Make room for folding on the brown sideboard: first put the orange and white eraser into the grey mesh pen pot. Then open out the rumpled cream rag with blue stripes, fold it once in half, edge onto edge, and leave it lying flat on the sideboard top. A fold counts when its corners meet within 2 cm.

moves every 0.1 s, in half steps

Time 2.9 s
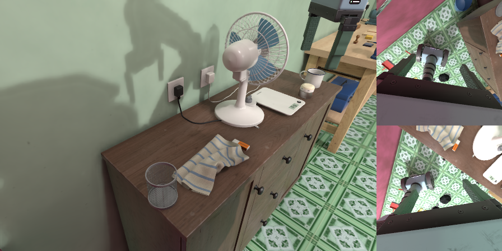C535 R572542375500600500500500600110e643508385 L552537264500600500500500600110e591497202

hold
hold
R502502507500504500500
R507506518499508502500
R511512528497512500500e516514509
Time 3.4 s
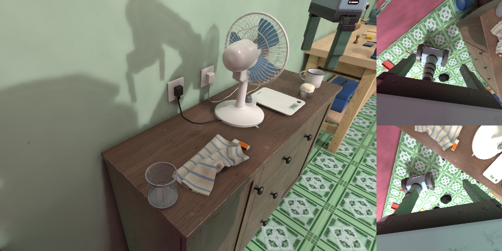C535 R573543377500600500503500600110e644509385 L552537264500600500500500600110e591497202

R515520536496518502500e520518513
R517526543496522502500e524526515
R521532548494526501500e525532516
R521542551493528500500e526538519
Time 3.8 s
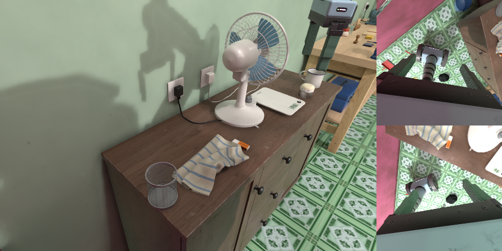C535 R576548384498600497516503599110e649515389 L552537264500600500500500600110e591497202

R521552551491530498500e524546521
R521562546491530498500e519554522
R515568539490530497500e516558519
R510574530489528494500e507558518
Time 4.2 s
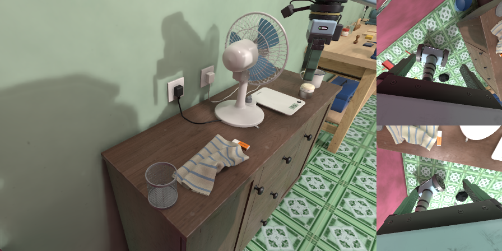C535 R580560395498600490538510592110e653526393 L552537264500600500500500600110e591497202

R504580521490526493500e501562516
R496584512490522493500e493560512
R487584500492520491500e482564511
R480578490494516491500e474558508
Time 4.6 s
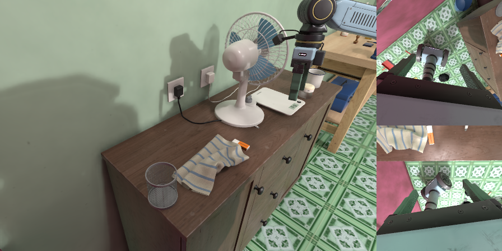C535 R580577399500598482555515582110e652540396 L552537264500600500500500600110e591497202

R472572481497512490500e466548505
R470566477499510492500e462542501
R465556473502508491500e458540499
R465548473503506492500e457536497
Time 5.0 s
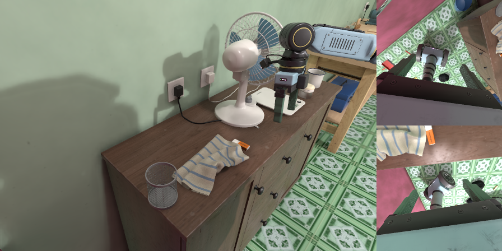C535 R574593395505598480564512576110e643550396 L552537264500600500500500600110e591497202

R463536472505504494500e458528496
R466528472506502495500e459508494 Le502500501
R470520477508500496500e466502495
R472516481508500496500e466500495
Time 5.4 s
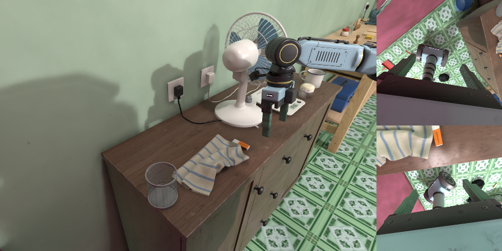C535 R566601389510598484566505575110e635553395 L552537264500600500500500600110e591497202

R476512485508500496500e472500494
R483508490507500498500e481498496
R489504492
R494502495503500500500
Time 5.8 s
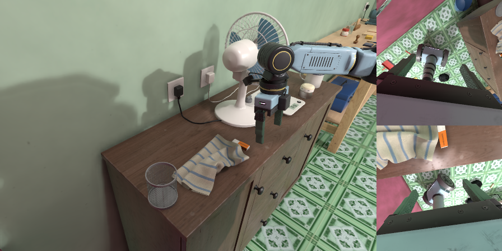C535 R562603386512599489566500575110e630553394 L552537264500600500500500600110e591497202

hold
hold
hold
R485516524500500500486
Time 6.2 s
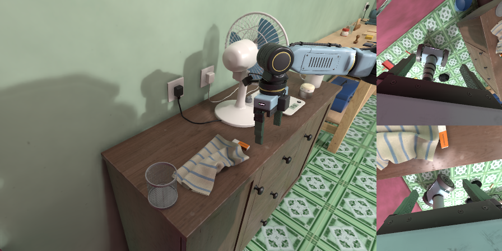C535 R562603386512599490566500575110e629553394 L552537264500600500500500600110e591497202

R468532549500500500469
R456544565
R453546569499498502475
R454546571
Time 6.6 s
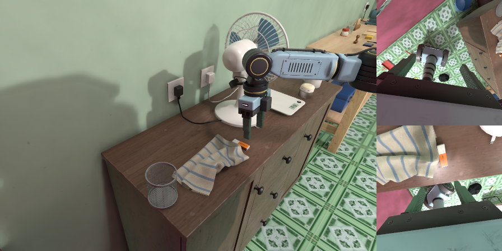C535 R554610396512599489566500575072e620557390 L552537264500600500500500600110e591497202

R454544571502498501485
R462536557
R471528541
R477520533
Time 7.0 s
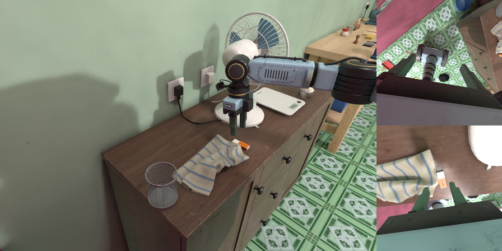C535 R546619409512599489565501576050e604560381 L552537264500600500500500600110e591497202

R487512520
hold
hold
hold
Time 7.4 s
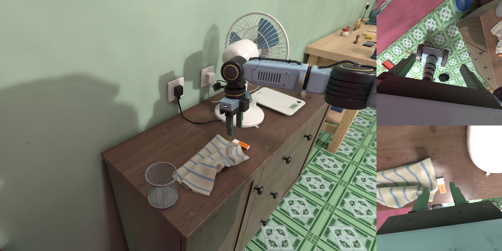C535 R544621413512599489565501576050e598560376 L552537264500600500500500600110e591497202

R512508491500500500493
R527514481
R538516476500500500486
R544522468
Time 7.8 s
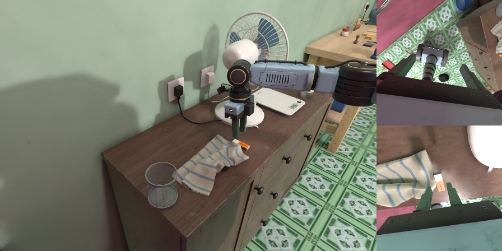C535 R549623410512599490565500576035e609562384 L552537264500600500500500600110e591497202

R549532462e573494540
R539540472e549496525
R521546486e518512506
R497538500e490516493
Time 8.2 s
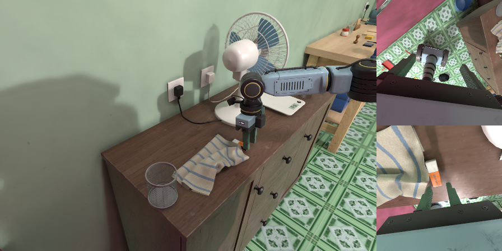C535 R556631404512599490565500576035e620562389 L552537264500600500500500600110e591497202

R482524514500500500497
R476510519500500500497
R473504522
R471506525
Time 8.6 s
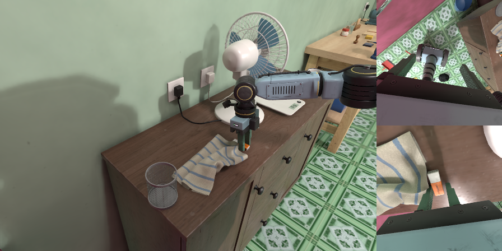C535 R552634407512599489565500576032e613565385 L552537264500600500500500600110e591497202

R472506524
R481506518
hold
hold
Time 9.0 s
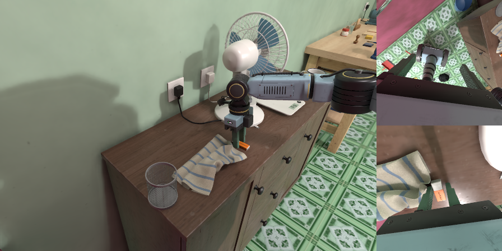C535 R549634410513599489566500575032e606566381 L552537264500600500500500600110e591497202

hold
R498506503502498501480
hold
hold
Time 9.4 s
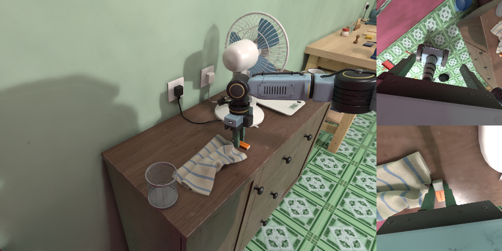C535 R549634411512599490565500576021e606566381 L552537264500600500500500600110e591497202

hold
hold
hold
R501470496
R499432492
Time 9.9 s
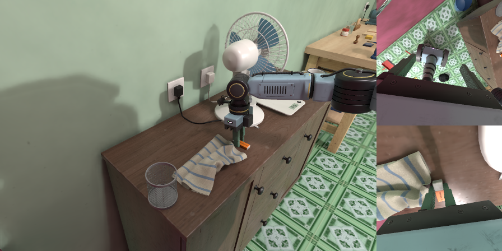C535 R549632410512599490565500576021e608565382 L552537264500600500500500600110e591497202

R498404486
R491396476500498503500
R473406462504492508500
R455426446509488512500
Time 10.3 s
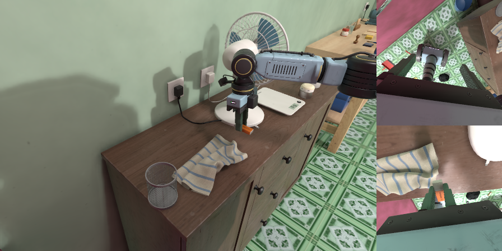C535 R547613406510599491564500577021e612557386 L552537264500600500500500600110e591497202

R437450430512486517500
R427470425514482521500e480486490
R422482421514480521500e470490483
R420484420513480522500
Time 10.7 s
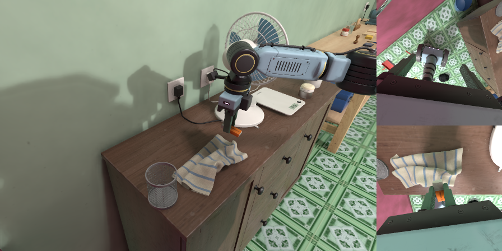C535 R531603389495600503552500585021e608554384 L552537264500600500500500600110e591497202

R420486420512480524500
R420484420511480526500
R420484420511480526500
R420484420509480527500
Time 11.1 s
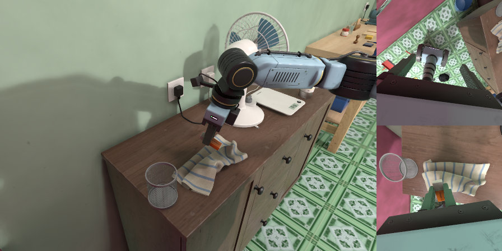C535 R516600374479597509541500591021e599555378 L552537264500600500500500600110e591497202

R419484418509480527500
R420484420509480527500
R427486427506480525500
R437488437504484521500
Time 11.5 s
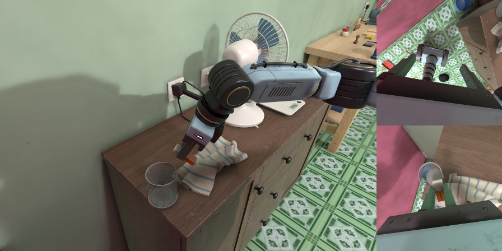C535 R496596355457589511524500597021e591556369 L552537264500600500500500600110e591497202

R463492462503490512500
hold
hold
hold
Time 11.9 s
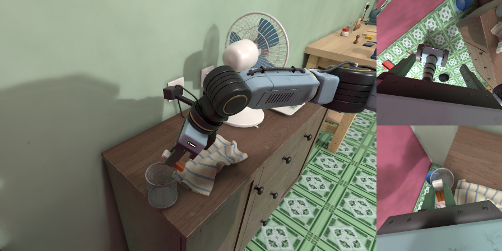C535 R492595350451587510520500598021e589557367 L552537264500600500500500600110e591497202

hold
hold
R478516509
R460530517
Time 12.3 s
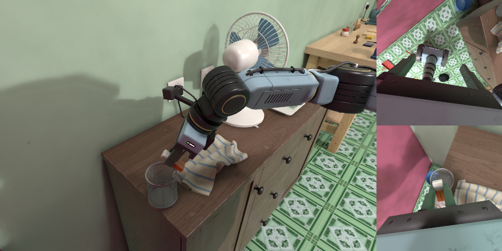C535 R491596350451587510520500598021e588557365 L552537264500600500500500600110e591497202

R462542514e479506469
R477546508
R489546504
R496548502
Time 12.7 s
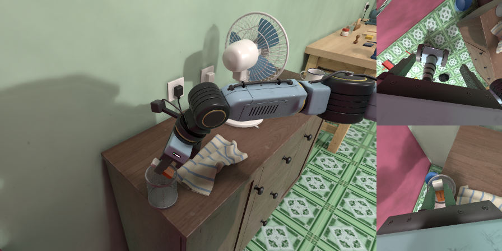C535 R484605353451587510520500598021e584560360 L552537264500600500500500600110e591497202

R497546500
R498546499
R500544500
R500542500
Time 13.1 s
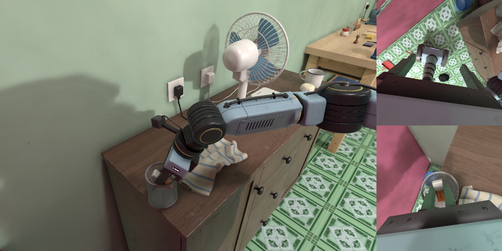C535 R484616353451587510520500598021e584565358 L552537264500600500500500600110e591497202

R499524502
R500508500
hold
hold
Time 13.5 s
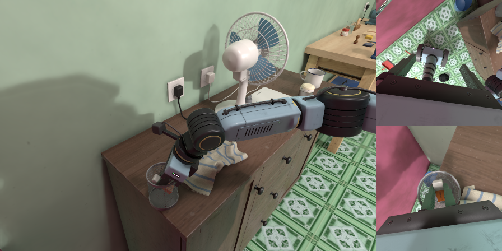C535 R484619353451587510520500598021e584566357 L552537264500600500500500600110e591497202

R500500500499500502510
R500500500499500502506
hold
hold
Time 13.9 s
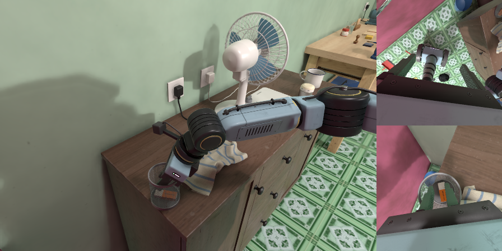C535 R484619353451587509520501598027e584566358 L552537264500600500500500600110e591497202

hold
hold
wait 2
R503472500
R506442499
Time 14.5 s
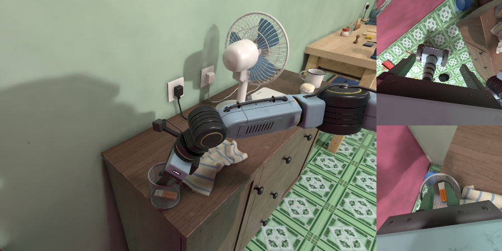C535 R484615353451586509520501598027e585565359 L552537264500600500500500600110e591497202

R507426500
R513430500500502497513
R540442507499510492500e519466532
R572460514498516489523
